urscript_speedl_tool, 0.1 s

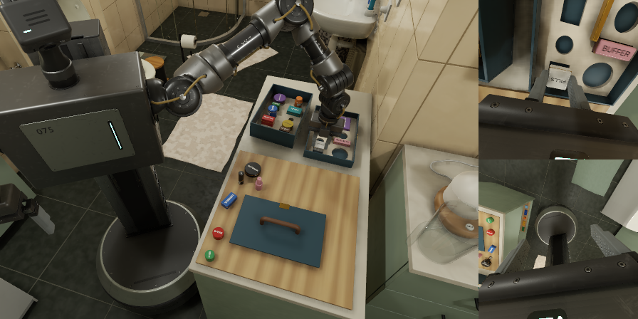R -423 537 262, 0 100 0, -96 0 -28, 110. L 299 817 760, -1 100 -1, 95 0 -32, 35. Camera 868, 0 77 64, 100 0 0

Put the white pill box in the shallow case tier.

speedl(in_tool([0.000, 0.000, 0.000, 0.00, 0.00, 0.00]), a=5) # right
rq_move(0) # right
speedl(in_tool([0.005, -0.001, 0.020, 0.00, 0.00, 0.00]), a=5) # left
rq_move(254) # left
